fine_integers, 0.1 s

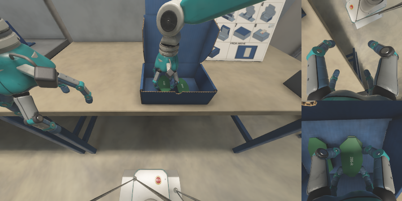R 479 -56 832, 0 0 -100, 73 68 0, 62, tips 0 -39 122, 36 0 122, 0 36 123, -39 0 123. L 289 204 925, 0 0 -100, -94 -34 0, 101, tips 0 57 123, 57 0 123, 0 -57 123, -57 0 123. Base. Head 0 50. Camera 153 0 1108, 64 0 -77, 0 -100 0
47935,-5557,83211,-12466,-28829,-51,6164,0,-3908,12248,3636,0,12239,0,3596,12251,-3879,0,12252,28903,20415,92530,25728,-17967,27,10054,0,5676,12268,5732,0,12274,0,-5719,12283,-5710,0,12292,0,0,0,5,8740

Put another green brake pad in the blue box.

47921,-5618,83132,-12472,-28833,-45,4682,0,-1255,11363,-108,0,10479,400,-7,10554,-276,-100,10756,28922,20412,92516,25718,-17980,34,10044,0,5753,12269,5698,0,12279,0,-5685,12287,-5681,0,12299,3,2,-1,2,8733
